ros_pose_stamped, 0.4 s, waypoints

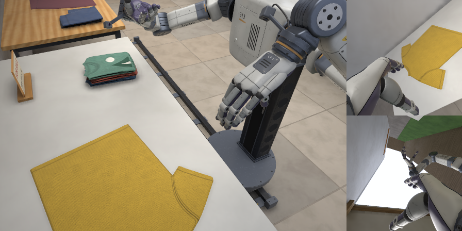R 566 -30 452, 25 54 80, -30 83 -47, 96, tips 15 -12 123, 21 106 124, 4 106 125, -13 107 122, -28 104 102. L 474 407 326, 0 0 -100, -100 0 0, 96, tips 15 12 123, 21 -106 124, 4 -106 125, -13 -107 122, -28 -104 102. Base. Camera 795 717 685, -32 -67 -67, -90 43 0
right_pose: {position: {x: 0.5660, y: -0.0302, z: 0.4518}, orientation: {x: -0.268, y: 0.165, z: 0.114, w: 0.942}}
right_gripper: {position: 0.0960}
right_thumb: {thumb_x: 0.0150, thumb_y: -0.0121, thumb_z: 0.1230}
right_index: {index_x: 0.0211, index_y: 0.1057, index_z: 0.1242}
right_middle: {middle_x: 0.0040, middle_y: 0.1064, middle_z: 0.1253}
right_ring: {ring_x: -0.0125, ring_y: 0.1068, ring_z: 0.1216}
right_little: {little_x: -0.0282, little_y: 0.1044, little_z: 0.1022}
left_pose: {position: {x: 0.4741, y: 0.4070, z: 0.3259}, orientation: {x: 0.707, y: -0.707, z: 0.000, w: 0.000}}
left_gripper: {position: 0.0960}
left_thumb: {thumb_x: 0.0151, thumb_y: 0.0120, thumb_z: 0.1231}
left_index: {index_x: 0.0211, index_y: -0.1057, index_z: 0.1242}
left_middle: {middle_x: 0.0040, middle_y: -0.1062, middle_z: 0.1253}
left_ring: {ring_x: -0.0125, ring_y: -0.1069, ring_z: 0.1215}
left_little: {little_x: -0.0281, little_y: -0.1044, little_z: 0.1022}
base: {forward: 0.0000, left: 0.0000, turn_left: 0.000}

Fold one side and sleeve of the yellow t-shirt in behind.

right_pose: {position: {x: 0.6661, y: -0.0868, z: 0.4449}, orientation: {x: 0.047, y: 0.523, z: 0.309, w: 0.793}}
right_thumb: {thumb_x: 0.0149, thumb_y: -0.0120, thumb_z: 0.1231}
right_index: {index_x: 0.0211, index_y: 0.1056, index_z: 0.1242}
right_middle: {middle_x: 0.0039, middle_y: 0.1063, middle_z: 0.1253}
right_ring: {ring_x: -0.0126, ring_y: 0.1067, ring_z: 0.1216}
right_little: {little_x: -0.0282, little_y: 0.1043, little_z: 0.1022}
left_pose: {position: {x: 0.4741, y: 0.4069, z: 0.3258}, orientation: {x: 0.707, y: -0.707, z: 0.000, w: 0.000}}
